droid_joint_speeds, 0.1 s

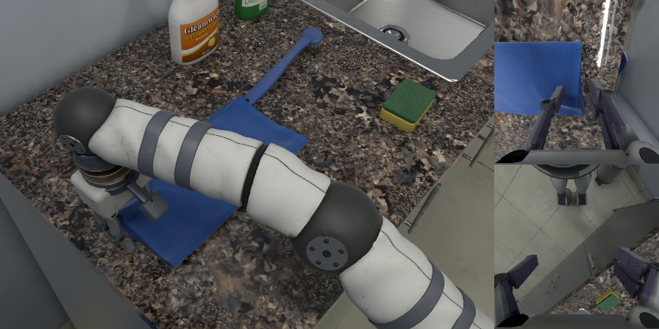R joints 161 4 97 78 -43 -106 85, 278 39 1087, 0 0 -100, 0 100 0, 120. L joints 162 39 -62 38 27 -93 -19, 326 650 953, 9 -7 -99, -74 67 -11, 42. Torso joints 376. Camera -62 544 1578, 61 -7 -79, -5 -100 5

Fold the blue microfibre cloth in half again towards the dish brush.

[0.00, 0.02, 0.00, 0.02, 0.00, 0.00, 0.01, 0.00, 0.03, -0.03, -0.01, 0.06, 0.00, 0.02, -0.01, 0.65, 0.000]
